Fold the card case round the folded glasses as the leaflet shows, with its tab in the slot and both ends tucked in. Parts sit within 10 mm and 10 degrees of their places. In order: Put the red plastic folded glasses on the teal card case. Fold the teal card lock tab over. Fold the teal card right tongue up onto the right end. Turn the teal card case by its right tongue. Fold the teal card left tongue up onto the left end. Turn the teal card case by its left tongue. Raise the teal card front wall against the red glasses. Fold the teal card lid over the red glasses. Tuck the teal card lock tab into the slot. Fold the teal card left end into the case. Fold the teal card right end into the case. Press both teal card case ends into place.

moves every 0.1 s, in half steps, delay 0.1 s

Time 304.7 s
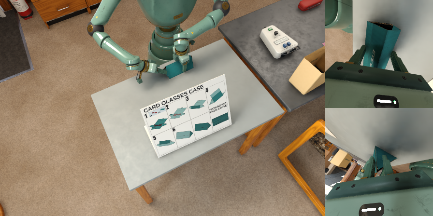C561 R487788467574565516437558552022e395737507 L511795483500600500546500411071e566731529

R503498500
R504498501
R504500501
R506500503
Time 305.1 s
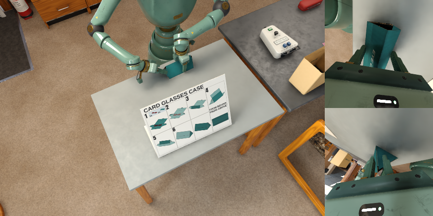C561 R488788467574566516437558552023e395737507 L511795483500600500546500411071e566731529

hold
R504498501500500500500
hold
R501500501
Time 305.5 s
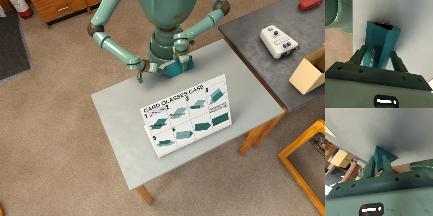C561 R488788467574566516437558552022e395737506 L511795483500600500546500411071e566731529

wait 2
R503500503
hold
R506500503
hold
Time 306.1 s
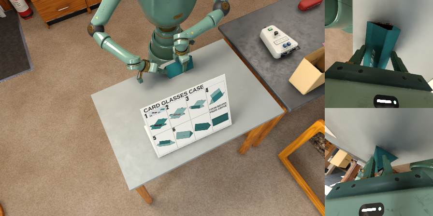C561 R488788467574566516437558552023e396737507 L511795483500600500546500411071e566731529

hold
hold
R503498503
R506498503
R506500503
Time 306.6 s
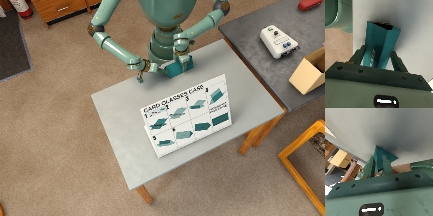C561 R489788468574566516437558552023e396738507 L511795483500600500546500411071e566731529

R506500503
hold
hold
hold
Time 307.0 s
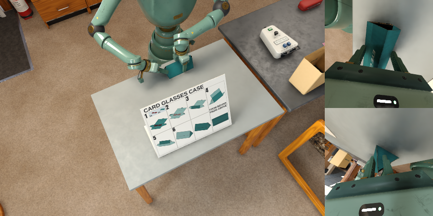C561 R489788468574566516437558552022e396738507 L511795483500600500546500411071e566731529

R501500501
hold
hold
R504500501
hold
R506502503
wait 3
R503502503
R501500501
Re503506506
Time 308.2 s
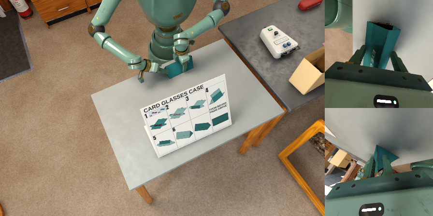C561 R489788468574566516437558552022e396738506 L511795483500600500546500411071e566731529

R500500500
hold
R499500499
hold
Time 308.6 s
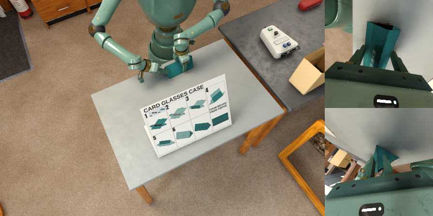C561 R489788468574566516437558552022e396738507 L511795483500600500546500411071e566731529

R499500499
R496500499
hold
hold
R499498499
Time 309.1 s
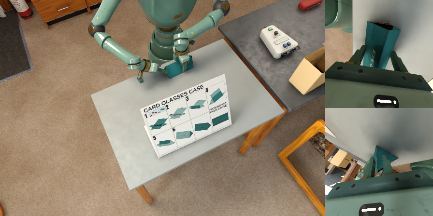C561 R489788468574566516437558552022e396738507 L511795483500600500546500411071e566731529

hold
R500500500
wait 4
R497500500
R496500499
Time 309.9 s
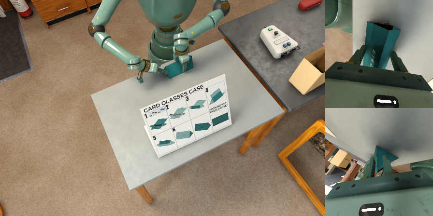C561 R489788468574566516437558552022e396738507 L511795483500600500546500411071e566731529

hold
R499498499
R497498497
hold
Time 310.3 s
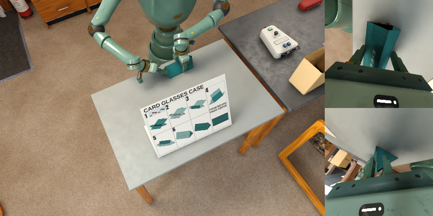C561 R488788467574566516437558552022e396738507 L511795483500600500546500411071e566731529

hold
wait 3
R501500501
R503500503
R503500503
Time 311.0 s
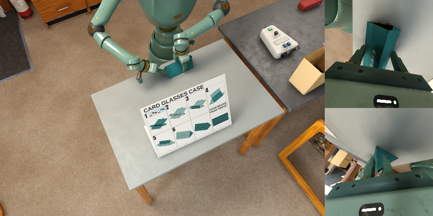C561 R488788467574566516437558552022e396738507 L511795483500600500546500411071e566731529

R503500503
R503500503
R503498503
R503498503
